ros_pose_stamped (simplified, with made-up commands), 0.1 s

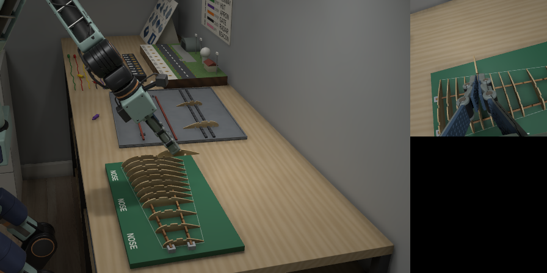R 512 -343 986, 56 0 -83, 0 -100 -1, 2. Base. Camera 250 -1455 1537, 27 87 -42, 96 -28 3
pose: {position: {x: 0.5115, y: -0.3431, z: 0.9865}, orientation: {x: -0.955, y: 0.002, z: -0.295, w: 0.003}}
gripper: {position: 0.0021}
base: {forward: 0.0000, left: 0.0000, turn_left: 0.000}

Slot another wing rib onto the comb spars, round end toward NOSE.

pose: {position: {x: 0.4966, y: -0.3948, z: 0.9751}, orientation: {x: -0.955, y: 0.002, z: -0.296, w: -0.001}}
gripper: {position: 0.0000}
